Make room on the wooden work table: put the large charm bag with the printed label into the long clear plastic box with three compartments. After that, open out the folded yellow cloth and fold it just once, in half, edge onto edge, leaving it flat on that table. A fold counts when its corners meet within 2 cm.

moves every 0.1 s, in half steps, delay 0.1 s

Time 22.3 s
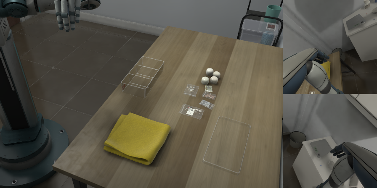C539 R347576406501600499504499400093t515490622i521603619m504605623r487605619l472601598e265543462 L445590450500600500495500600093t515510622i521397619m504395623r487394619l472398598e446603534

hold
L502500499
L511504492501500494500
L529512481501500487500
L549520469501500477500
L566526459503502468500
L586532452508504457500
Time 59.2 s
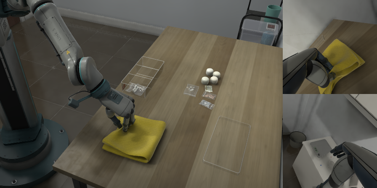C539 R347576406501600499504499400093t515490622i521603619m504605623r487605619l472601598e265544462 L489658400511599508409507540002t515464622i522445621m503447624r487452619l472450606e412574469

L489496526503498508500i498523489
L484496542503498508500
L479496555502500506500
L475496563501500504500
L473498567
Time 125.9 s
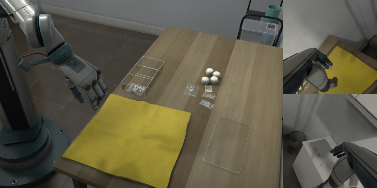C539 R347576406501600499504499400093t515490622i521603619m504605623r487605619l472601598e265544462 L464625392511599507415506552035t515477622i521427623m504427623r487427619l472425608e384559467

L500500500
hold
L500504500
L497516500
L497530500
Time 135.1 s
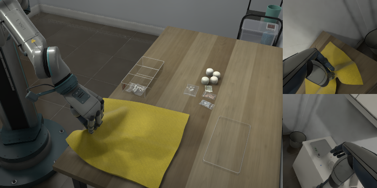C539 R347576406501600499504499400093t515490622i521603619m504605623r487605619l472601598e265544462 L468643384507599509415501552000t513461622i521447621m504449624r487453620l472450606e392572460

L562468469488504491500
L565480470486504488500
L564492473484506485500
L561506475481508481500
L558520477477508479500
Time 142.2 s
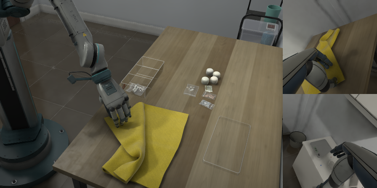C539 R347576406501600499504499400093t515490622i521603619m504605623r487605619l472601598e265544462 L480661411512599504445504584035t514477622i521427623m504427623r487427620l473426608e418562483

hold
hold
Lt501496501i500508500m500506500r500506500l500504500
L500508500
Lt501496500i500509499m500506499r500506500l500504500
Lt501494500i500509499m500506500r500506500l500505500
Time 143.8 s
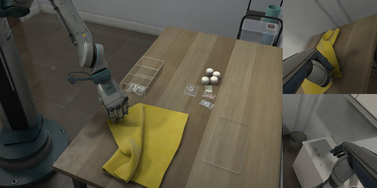C539 R346575406501600499504499400093t515490622i521603619m504605623r487605619l472601598e265544462 L480661411513599504445504584003t514465623i521447621m504447624r487451620l472445607e418562483

Ll500501500
Li500494502m500503499
Li500503499
Lt502488496m501505497l500504499
Lt504474489i499514495m501510495
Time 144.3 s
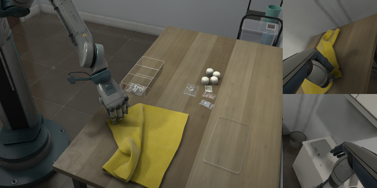C539 R347576406501600499504499400093t515490622i521603619m504605623r487605619l472601598e265544462 L480661411513599504445504584003t514466623i521447621m504449624r487452620l472446607e418562483

Lt506461478i498519491m502514492
Lt507459475i498521490m502516492
hold
L500508500i498521489
Lt507460475i498522489
hold
L502500499
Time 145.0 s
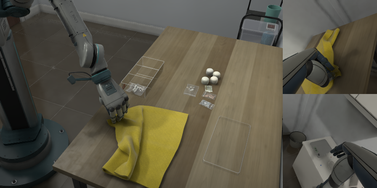C539 R347575406501600499504499400093t515490622i521603619m504605623r487605619l472601598e265544462 L480661411513599504445504584000t515462622i522447620m502450624r487452620l472450606e418562483

L506486498501494502500t507460475
L510474497502486503500
L512462496502482503500i497523488
L509460496501484502500
L506474498501490502500t507460475
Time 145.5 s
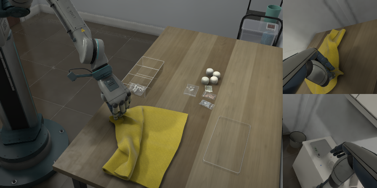C539 R347576406501600499504499400093t515490622i521603619m504605623r487605619l472601598e265544462 L483654411510599506436501577000t515461622i522447621m502450624r487452620l472450606e413560480

hold
hold
Li497524488
L502498499500498500500
L513484501500492500500
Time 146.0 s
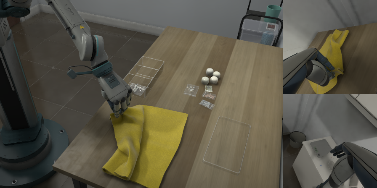C539 R347576406501600499504499400093t515490622i521603619m504605623r487605619l472601598e265544462 L483652411509599507435501576000t515461622i522446621m502449624r487452620l472450606e412560480

L528468501500484500500
L541454502500476500500
L550448500500470500500
L556454498498468497500
L560468498496466495500
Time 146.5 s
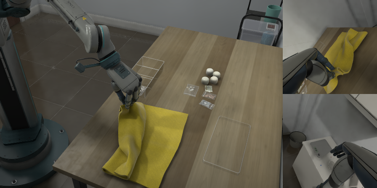C539 R347576406501600499504499400093t515490622i521603619m504605623r487605619l472601598e265544462 L494641411508599508419502559000t514460622i522447621m502449625r487452620l472450606e410563475

L564484495492468493500
L566496496490470493500
L567510500490474490500
L567518500490478490500
L564528503490484490500
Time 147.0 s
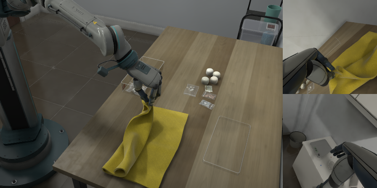C539 R347576406501600499504499400093t515490622i521603619m504605623r487605619l472601598e265544462 L512641410513599503407511535000t514460622i522447621m502449625r487452620l472450606e416577469

L559534506492488489500
L547538510493494490500
L538538512494498492500
L530534510495500494500
L520526507496500495500
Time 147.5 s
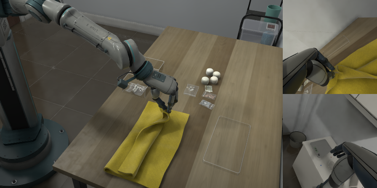C539 R347576406501600499504499400093t515490622i521603619m504605623r487605619l472601598e265544462 L525650412520598498406520529000t514460622i522447621m502449625r487452620l472450606e422589470

L511514504
L504504502
hold
hold
hold
L503500498
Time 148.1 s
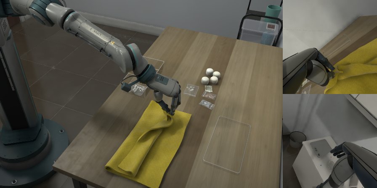C539 R347576406501600499504499400093t515490622i521603619m504605623r487605619l472601598e265544462 L526652413521598497407521529000t514460622i522447621m502449625r487452620l472450606e423591470

L508500497
L509500496
L508500497
hold
L502500499
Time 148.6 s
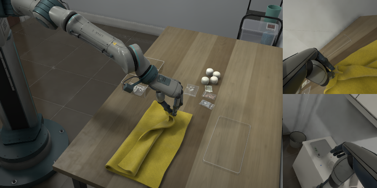C539 R347576406501600499504499400093t515490622i521603619m504605623r487605619l472601598e265544462 L528652412521598497407521529000t514460622i522447621m502449625r487452620l472450606e425594471

hold
hold
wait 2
Lt505472484i498515493m502507495r500494501l499495501
Lt502498497i499495501m501490499r499482501l498485502
Lt501520500i499479502m501479499r499474500l500475501
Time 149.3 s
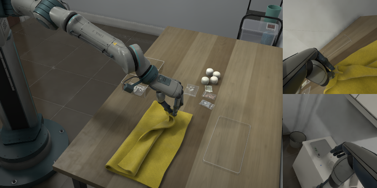C539 R347576406501600499504499400093t515490622i521603619m504605623r487605619l472601598e265544462 L528652412521598497407521529000t514460621i522445621m502446624r487446621l471445607e426595471

Lt501525501i499480502m501478499r500478500l502478500
Lt501525501i499479500m502484498r501488499l502485499
Lt500511500i500491500m501490499r501493499l501493499
Lt500502500m501496500
L500498500m500498500
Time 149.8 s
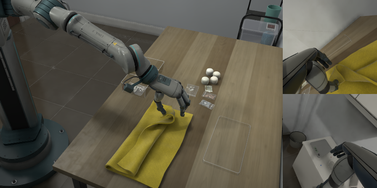C539 R347576406501600499504499400093t515490622i521603619m504605623r487605619l472601598e265544462 L528652412521598497407521529047t515484622i521422623m504423623r487423620l472421607e426595471

L500486500i500501500l501500500
L500470500l501501500
L497454500
L492446499501502502500l500500501
L476444495502506503500l499498500
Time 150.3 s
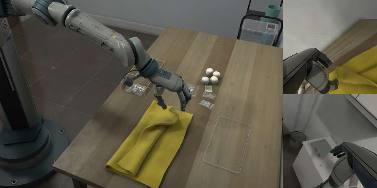C539 R347576406501600499504499400093t515490622i521603619m504605623r487605619l472601598e265544462 L528643412521598497407521529045t515483622i521423623m504423623r487422620l473422607e425590472

L458448491505508504500
L439452485508512504500l500499500
L427454482509516506500
L421456481510516507500
L421458481510516507500
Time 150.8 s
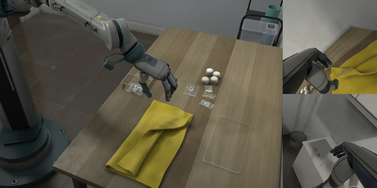C539 R347576406501600499504499400093t515490622i521603619m504605623r487605619l472601598e265544462 L511630408517599501410515542045t515483622i521423623m504422623r487422620l472420607e414571471

L424460481510516507500
L424460481509516508500
L435464483508514507500
L448470486506510505500
L471486494505506504500
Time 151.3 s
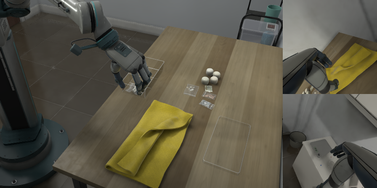C539 R347576406501600499504499400093t515490622i521603619m504605623r487605619l472601598e265544462 L492620404512599507416507554045t515483622i521423623m504422623r487422620l472420607e404560473

hold
L500502500
hold
L500502500t500495500i500505500m500504500r500505500l500505501
L502512496498502501500t500488500i500512500m500511500r500513500l500512501
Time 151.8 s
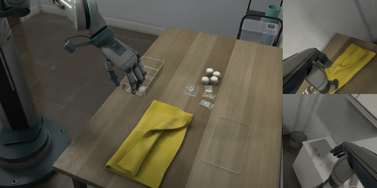C539 R347576406501600499504499400093t515490622i521603619m504605623r487605619l472601598e265544462 L491620403511599507417505555044t515482622i521423623m504423623r487423620l472421607e404560474

L505526494498504501500t500488500m500511500l500512501
L510540493498506501500t500489500i500511500m500512500r500512500l500512500
L510546490498508501500t500497499i500501500m500501500r500504500l500505500
L510550490497510500500t501485495i500508499m500504499r500504500l500504500
L512554489497510500500t500498499i500502500m500501500
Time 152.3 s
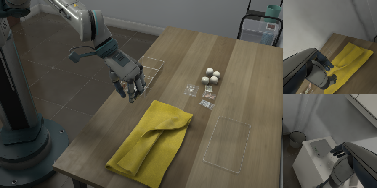C539 R347576406501600499504499400093t515490622i521603619m504605623r487605619l472601598e265544462 L493630401511599505420505560018t515468621i521436623m504435623r487437620l472435608e408564473

L511554487497508500500t502485495i500510498m500506499
L510552490497508500500t499504503i500499500m500502501
L510550490498508501500t500496499i500505499m500501500
L510548490498508501500t499507503i500497501m500500501
L507542490497508500500
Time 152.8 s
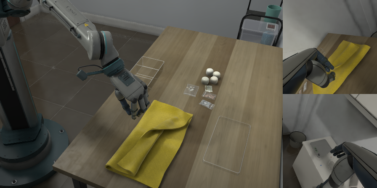C539 R347576406501600499504499400093t515490622i521603619m504605623r487605619l472601598e265544462 L496644398510599503425506566006t515461620i521442622m504439623r487439620l472437608e415571472

L507536492497506500500
L504520495
hold
hold
hold
L502510499498502501500
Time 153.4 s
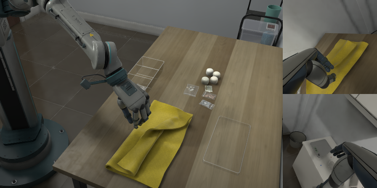C539 R347576406501600499504499400093t515490622i521603619m504605623r487605619l472601598e265544462 L497649397511599501427507568012t515466622i521439622m504439623r487439620l472437608e417574471

L505524496
L508534497498502501500
L508536494498504501500
L511530487496504498500
L515520484495502496500
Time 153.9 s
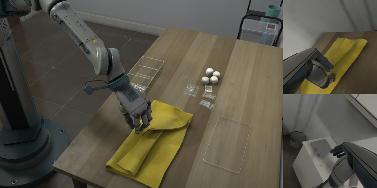C539 R347576406501600499504499400093t515490622i521603619m504605623r487605619l472601598e265544462 L498656396510600500429507570012t515466622i521439622m504439623r487439620l472437608e420581471

L517510480494500495500
L519500476491500492500
L519490471488500487500
L519486471485500483500
L520484470483500483500
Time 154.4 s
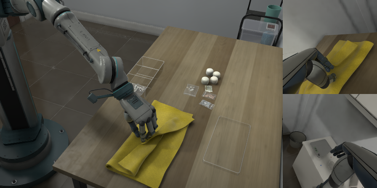C539 R347576406501600499504499400093t515490622i521603619m504605623r487605619l472601598e265544462 L504657389518598492430519569012t515466622i521439622m504439623r487439620l472437608e421587469

L520484470481500481500
L520490470480500480500
L522494469478500477500
L525500469477498475500
L524502472475498476500
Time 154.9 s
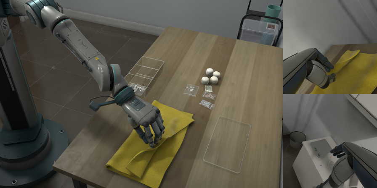C539 R347576406501600499504499400093t515490622i521603619m504605623r487605619l472601598e265544462 L510654380536590474436544563012t515466622i521439622m504439623r487439620l472437608e420595466

L521504475479500478500
L517502480483500483500
L508502487490500490500
hold
hold
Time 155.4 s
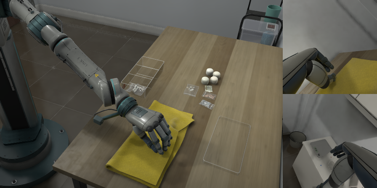C539 R347576406501600499504499400093t515490622i521603619m504605623r487605619l472601598e265544462 L515654374548579462444561555012t515466622i521439622m504439623r487439620l472437608e419607464

L498500501
hold
hold
L498484507502500503500t500506500i500494500m500494499r500494500l500494500
L495468514508498507500t500507500i500493500m500493499r500493500l500493500
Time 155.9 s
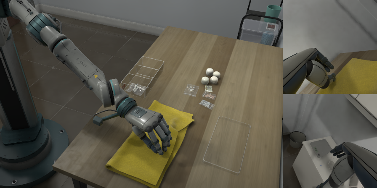C539 R347576406501600499504499400093t515490622i521603619m504605623r487605619l472601598e265544462 L514654375548579462443561555012t515466622i521439622m504439623r487439620l472437608e419604464

L490456517512498509500m500494500
L488450521513498511500i500497500
L487448527514496512500
L489450536516496515500
L488456548517494517500
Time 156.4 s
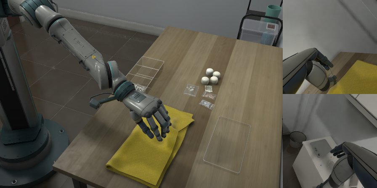C539 R347576406501600499504499400093t515490622i521603619m504605623r487605619l472601598e265544462 L511641381542587472437550560026t515473622i521432623m504432623r487432620l472430608e417584466

L486462562519492519500
L482468570519490519500
L481468576520488520500
L484470579521488522500
L485472573520490520500
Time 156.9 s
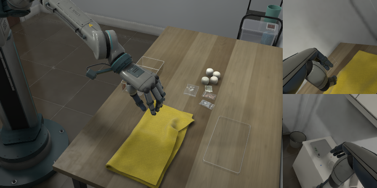C539 R347576406501600499504499400093t515490622i521603619m504605623r487605619l472601598e265544462 L507632399527596491425527560026t515473622i521432623m504432623r487432620l472430608e412566474

L487476564517492517500
L490482550515492514500
L494490529
L498496511505498504500
hold
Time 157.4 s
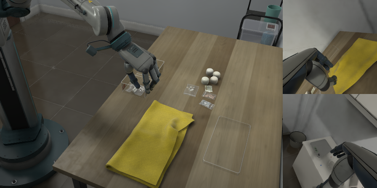C539 R347576406501600499504499400093t515490622i521603619m504605623r487605619l472601598e265544462 L503627413516599503419511558026t515473622i521432623m504432623r487432620l472430608e411560478

hold
hold
hold
L517514503
L534532505501498502500
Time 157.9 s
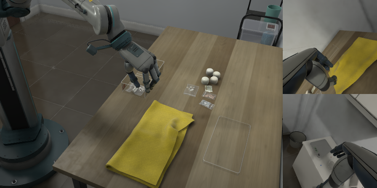C539 R346576406501600499504499400093t515490622i521603619m504605623r487605619l472601598e265544462 L505628413516599504419510558026t515473622i521432623m504432623r487432620l472430608e412561478

L547548510
L556554511504498502500
L559558513506496501500
L559558513
L551556512503498500500
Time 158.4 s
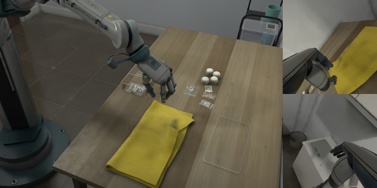C539 R347576406501600499504499400093t515490622i521603619m504605623r487605619l472601598e265544462 L519643417514599508417507556026t515473622i521432623m504432623r487432620l472430608e424578477

L540554510
L526552505500498500500
L513546501
L504538499
L500528500
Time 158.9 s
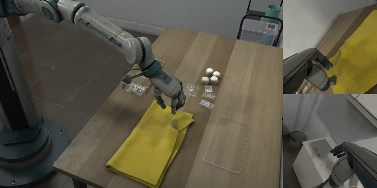C539 R347576406501600499504499400093t515490622i521603619m504605623r487605619l472601598e265544462 L526656418513599510416506555026t515473622i521432623m504432623r487432620l472430608e430592477

L500516500
L500506500
hold
hold
L500502500
L500506500
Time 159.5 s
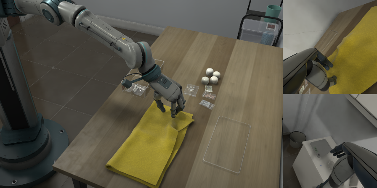C539 R347576406501600499504499400093t515490622i521603619m504605623r487605619l472601598e265544462 L526658418513599509416506555026t515473622i521432623m504432623r487432620l472430608e430593477

L500510500
L500510500
L500510500
L500510500503500500500
L500512500
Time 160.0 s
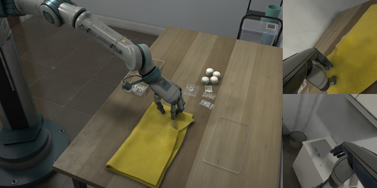C539 R347576406501600499504499400093t515490622i521603619m504605623r487605619l472601598e265544462 L526660418513599510416506555026t515473622i521432623m504432623r487432620l472430608e430595476

L500500500500500500500i500500499
hold
Lt501501501
hold
hold
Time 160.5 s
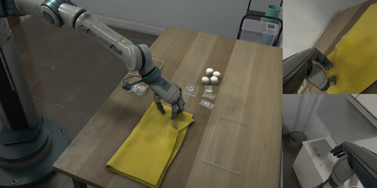C539 R347576406501600499504499400093t515490622i521603619m504605623r487605619l472601598e265544462 L525660418513599510416506555026t515472622i521432623m504432623r487432620l472430608e430594476

hold
Lt500497500m500504500r500505500l500502500
L500504500t500495500i500502500m500505500r500506500l500503500
Lm500505500r500506500
Lt500495500m500506500r500506500l500504500
L502504499t501495500i500502501m500506500r500506500l500506500
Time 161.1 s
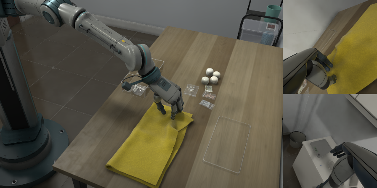C539 R347576406501600499504499400093t515490622i521603619m504605623r487605619l472601598e265544462 L525660418513599510416506555019t514469622i521433623m504437623r487439620l472433608e430594476

L502506499t501495500i500502501m500506500r500506500l500506500
Lt501494499i500504500m500506499r500506500l500507500
Lt501494499i500506499m500507499r500506500l501507499
Lt501493499i500506499m500507499r500506500l501506499
Li500505499m500506499r500506499l500505499
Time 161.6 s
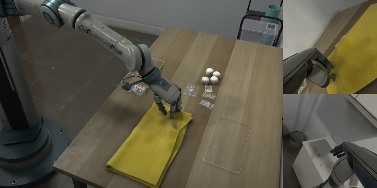C539 R347576406501600499504499400093t515490622i521603619m504605623r487605619l472601598e265544462 L525660418513599510417506555009t515465623i521438623m504445623r487448620l473444607e430595476

Lt500498499m500506499l500502500
Li500503499m500506499
Lm500506500
Li500499500l500504499
hold
